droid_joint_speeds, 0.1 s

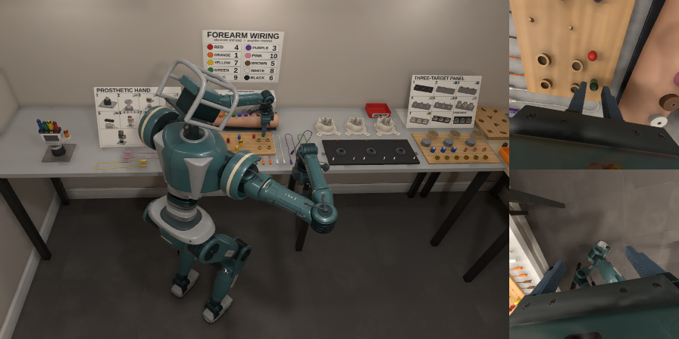R joints 102 91 -95 136 -85 95 -90, 290 -343 962, 0 0 -100, -71 -70 0, 110. L joints 80 0 -84 32 -100 85 -19, 619 66 853, 0 0 -100, 78 62 0, 28. Torso joints 366. Base. Camera -728 -755 2120, 60 38 -71, 59 -81 6

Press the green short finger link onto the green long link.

[0.00, 0.01, 0.00, -0.01, 0.00, -0.01, -0.01, 0.00, -0.04, -0.04, -0.01, -0.07, -0.01, -0.05, -0.03, 0.74, 0.000, 0.000, 0.000, 0.00]
